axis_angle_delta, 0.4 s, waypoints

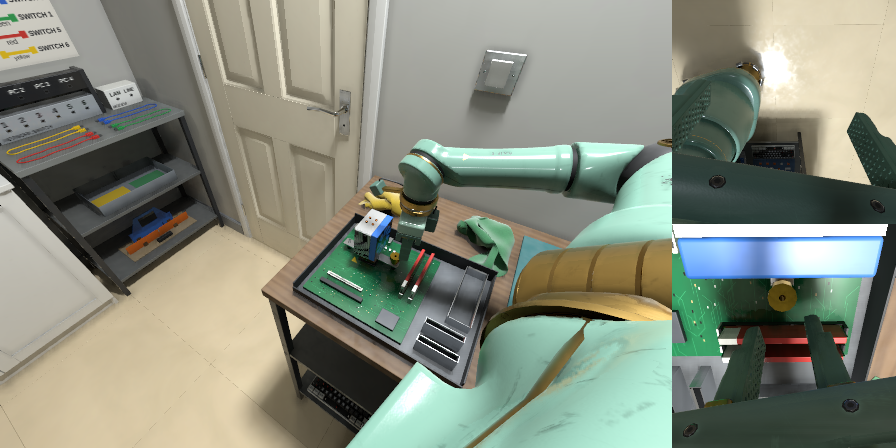R 328 -459 98, 0 -1 -100, 45 -89 1, 33. L 221 520 218, 1 0 -100, 100 0 1, 110. Base. Head -43 43. Camera 124 -57 565, 53 -50 -68, -68 -73 0

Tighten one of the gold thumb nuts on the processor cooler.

right position: 0.3 0.1 -0.4; rotation: 0.01 0.01 1.00 26.4
base: 0.0 0.0 0.0
